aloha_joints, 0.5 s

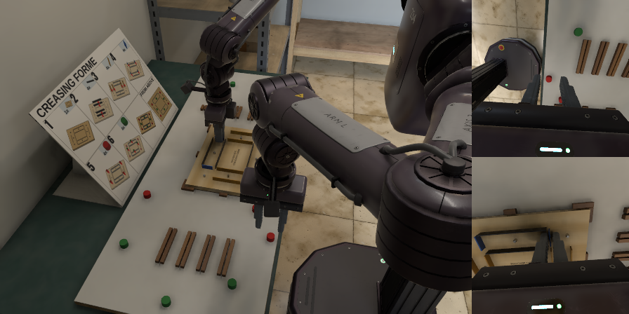R joints 94 13 -119 77 -63 10 -24, 526 -64 43, 0 0 -100, 0 -100 0, 8. L joints 118 72 -125 134 -78 -1 59, 334 278 137, 0 0 -100, 100 0 0, 32. Torso joints 782. Base. Camera 295 738 733, 16 -72 -68, -98 -22 0
[2.052, 1.261, -2.189, 2.340, -1.360, -0.011, 1.033, 0.29, 1.637, 0.222, -2.083, 1.340, -1.095, 0.170, -0.427, 0.07, 0.782, 0.000, 0.000, 0.000]

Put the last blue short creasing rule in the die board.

[2.052, 1.261, -2.189, 2.340, -1.360, -0.011, 1.033, 0.29, 1.673, 0.244, -2.063, 1.368, -1.129, 0.185, -0.412, 0.14, 0.782, 0.000, 0.000, 0.000]
